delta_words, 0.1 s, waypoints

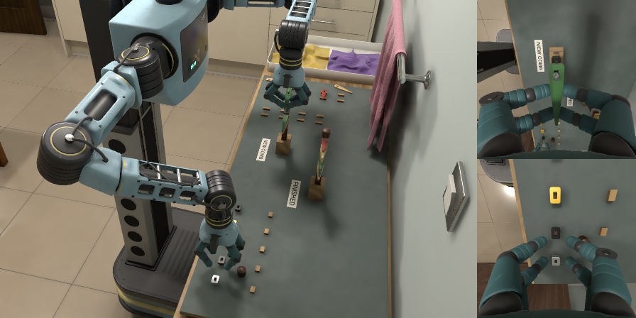R -30 916 690, 0 100 0, 98 0 -22, 27, tips 19 -21 131, 19 21 131, -19 21 131, -19 -21 131. L 145 770 1102, 0 100 0, 97 0 -24, 9, tips 19 12 109, 19 -13 108, -19 -9 108, -19 9 108. Base. Camera 976, 1 66 75, 100 -2 0

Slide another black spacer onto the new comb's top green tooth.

R left 1 tipaway 0 close 1i500501500m500500499r500500499 L down 4 tipaway 0 close 9t500495497i500509494m500507495r500493495 B501500500
